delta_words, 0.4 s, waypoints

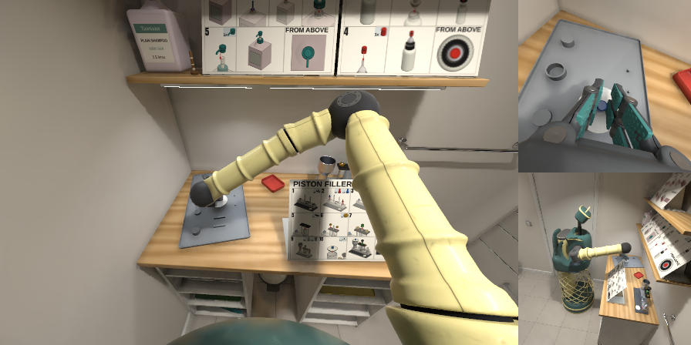R -191 565 571, -4 71 70, 100 0 5, 16. Base. Camera 641, 0 61 79, 100 0 0

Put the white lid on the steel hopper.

R right 122 up 60 away 35 cw 4 close 8 B500500500
